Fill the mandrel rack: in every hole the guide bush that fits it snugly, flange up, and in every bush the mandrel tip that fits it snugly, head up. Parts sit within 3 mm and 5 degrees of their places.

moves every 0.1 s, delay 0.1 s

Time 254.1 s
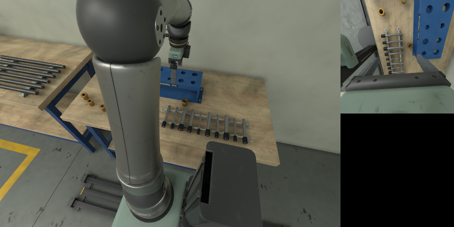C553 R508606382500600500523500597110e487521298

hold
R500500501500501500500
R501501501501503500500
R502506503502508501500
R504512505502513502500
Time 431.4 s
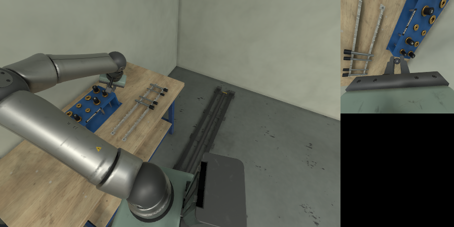C553 R422640393459588523409459494015e414554302

R478484494486512499500
R477487494485512499500
R477490494485512499500
R477492494486512499500
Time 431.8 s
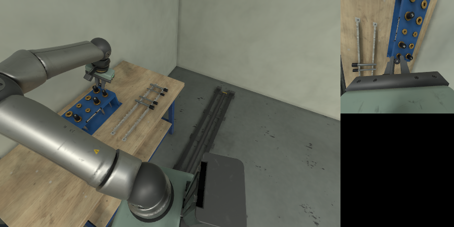C553 R412633390464593510409463520015e413555299

R477492494486512499500
R477493494485512499500e495510507
R477495494485512498500
R476497494486512498500
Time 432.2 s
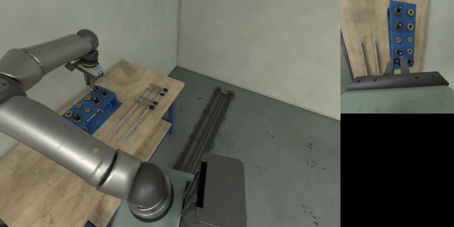C553 R402629387467594495414472544015e411559301

R477499494486511499500
R477502494486512500500
R476507494486512499500
R477510494486511499500
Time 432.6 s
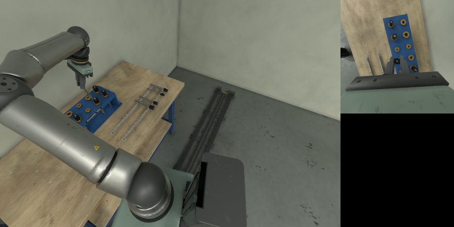C553 R392629384467592481424486563015e410563306

R481511495489509499500
R487511497492507500500
R493513498496504500500
R498514499
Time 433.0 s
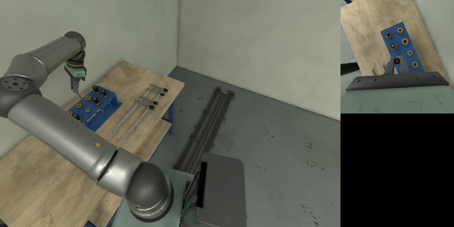C553 R383634382465589470433499574015e409568311

R500509499
R500503500500500500500
hold
hold
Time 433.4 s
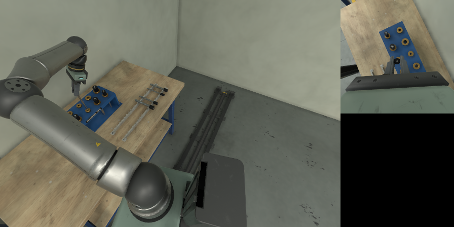C553 R383638382465588469434500575015e408569311

R500501500
R500504500
R500507500
R500509500
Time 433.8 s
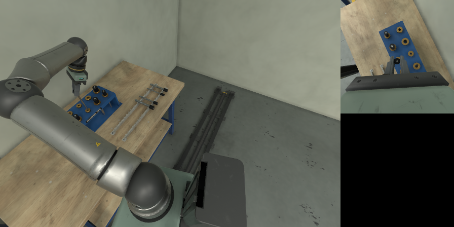C553 R383639382465588469434500575015e408570311

R500515500
R500522500
R500531500e492518502
R500538500
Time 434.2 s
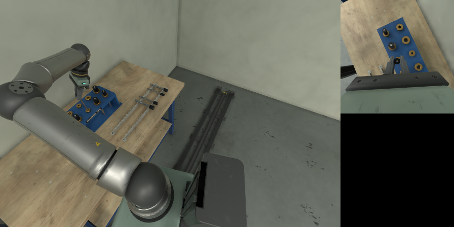C553 R382647382465588469434500575015e407573312

R500541500
R501539500
R501531500
R500523500
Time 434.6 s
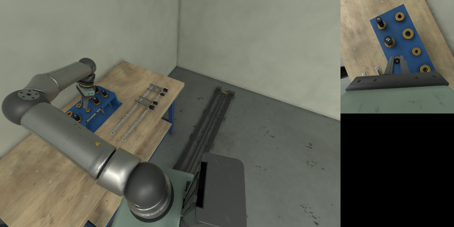C553 R383665382465588469434500575015e404582314

R500513500
R500506500
R500502500
hold
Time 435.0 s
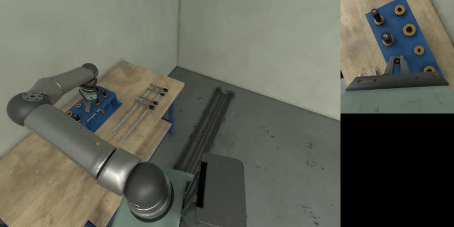C553 R382670382465588469434500575015e403585315

hold
R500500500500500500510
hold
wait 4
R500495500
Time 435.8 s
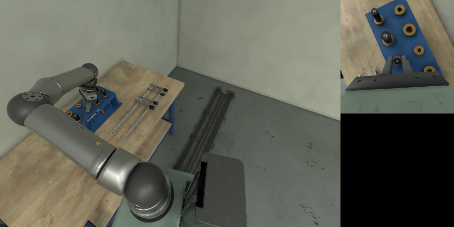C553 R382670382465588469434500575025e403585316

R500487500
R501481500501499500509
R503478501502498500500
R509481503504496500500e501491494
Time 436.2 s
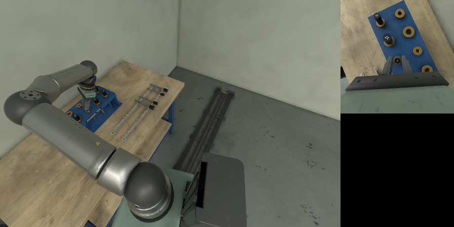C553 R383665382465589470434499575027e404582315

R517487506508493501500
R522493508512490501500
R524495509514489502500
R525498509515488502500
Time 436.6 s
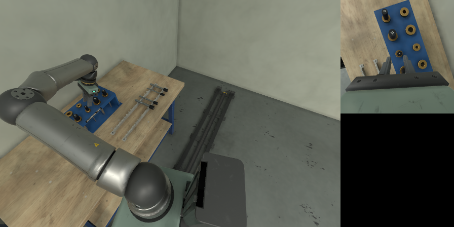C553 R389658384467591477427490567034e404578312

R526500509515488501500
R526502509515488501500
R526505510515488501500e499498497
R526508510515488501500e499501499
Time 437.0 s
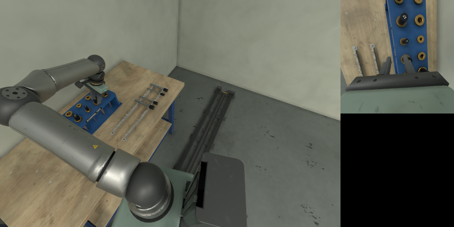C553 R400658388467594492416475549034e405574309

R525510509514488501500e500500501
R526511509515488501500e502500504
R526512509515488501500e502501506
R525512509515488501500e503503508
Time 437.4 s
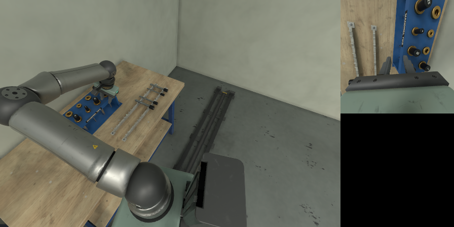C553 R412662393465593507410464525034e405574309

R525512509515487502500e503504510
R525512509514487502500
R525512509514488501500
R525511509515488501500
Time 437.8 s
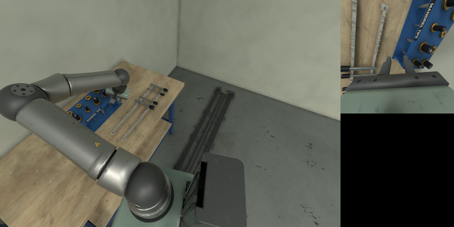C553 R423668397460589520409459499034e406576314

R525511508515488502500
R524512508515488502500e506516521
R524512509515488501500e507519522
R524512508515488501500e511519525
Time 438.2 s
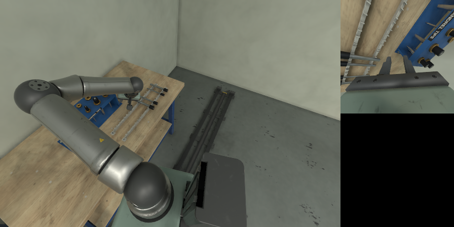C553 R434673400453582532412460474034e409580323

R525511508515488502500e513521527
R525510508515488502500
R524511508515488502500
R524511507514487502500
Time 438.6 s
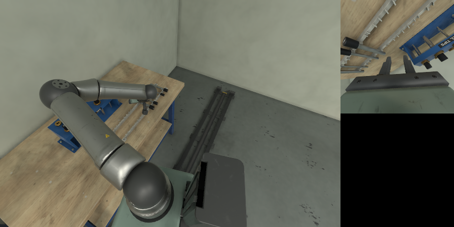C553 R445678404445573540420467450034e414590334

R525511507514487501500
R524511507515488502500
R524511507515488502500
R525511507515488502500e531523525
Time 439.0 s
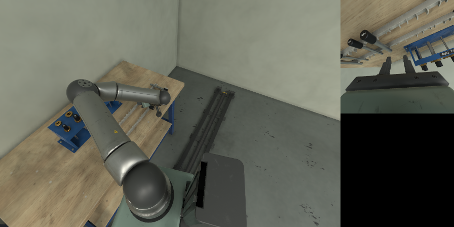C553 R455683407435562543433479429034e424600346

R524511506515488502500e538513526
R522510506513489502500e541503524
R518509505511491501500e534506518
R512511503507494501500e522512511
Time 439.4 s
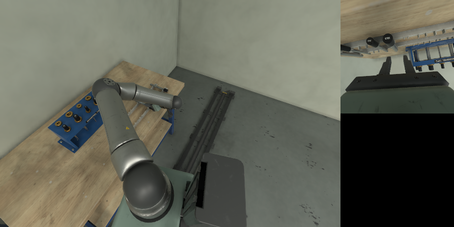C553 R466687410425550543447494415034e440607357

R505513501503497500500
R502512501
hold
hold
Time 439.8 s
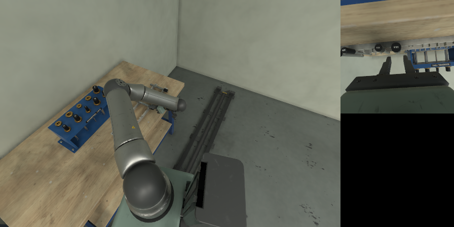C553 R469693411423547542452500412034e446612360

hold
R497507501
R496515501
R497517501
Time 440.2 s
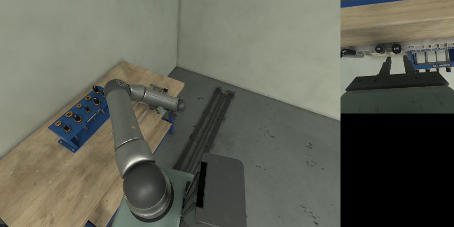C553 R469694411423547542452500412034e446613361

R499515500
R500511500
R500506500
hold
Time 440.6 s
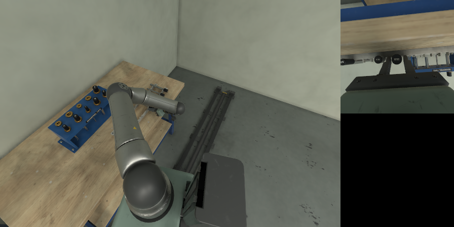C553 R468701412423547542452500412034e447617361

hold
R500500500500500500466
hold
hold
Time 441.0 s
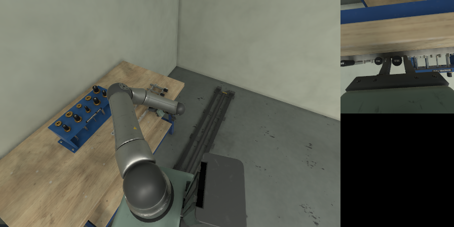C553 R468701412423547542452500412026e447617361

hold
hold
R500497500499500498500
R500493500497500494500
R499488500494500490500
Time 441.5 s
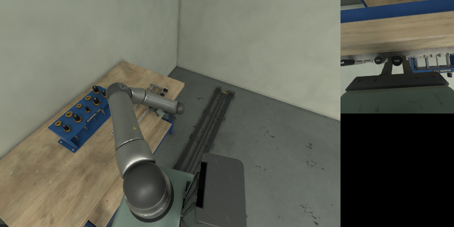C553 R468700412424550541452500412026e447617360

R498484501492500486500
R496482502492500484500
R495481503492500485500
R494481503492500485500
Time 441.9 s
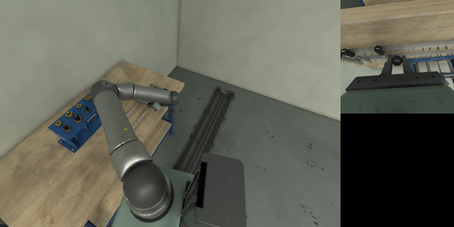C553 R467694412438570534452500412026e436609355

R494479504492500484500
R492473505491500484500
R489466505491501486500e478486480
R484459501491504488500e477485477
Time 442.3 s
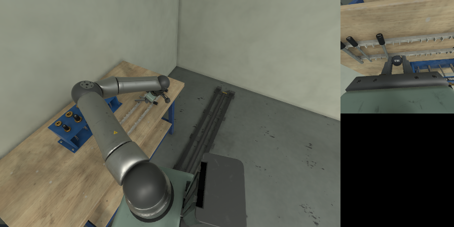C553 R464683414458588523452500412026e424602347

R478455497491507491500
R472455493491511495500
R468458489491514498500
R465459487491515499500e483481473
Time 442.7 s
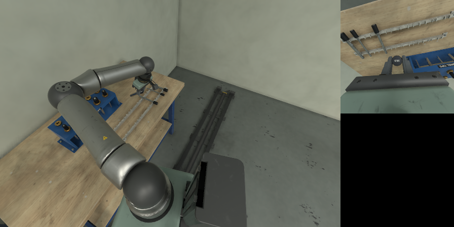C553 R453664412472595514440494420026e415593336

R464460487491516499500
R464461487490516499500
R465462486491516499500
R465464486491516499500e491489480
